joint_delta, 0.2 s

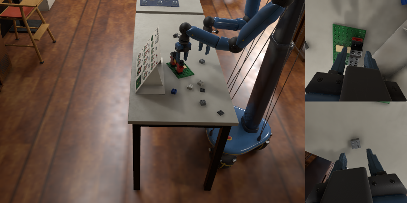R joints -17 -13 115 0 -103 -24, 343 -135 100, 0 0 -100, 65 -76 0, 52. L joints -24 21 81 0 -102 137, 520 20 130, 0 0 -100, 92 38 0, 46. Torso joints 787. Base. Camera 777 1620 1203, -4 -74 -67, -100 2 4

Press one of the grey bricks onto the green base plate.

R499500500500500501500 L528470573500458443504 B500500500
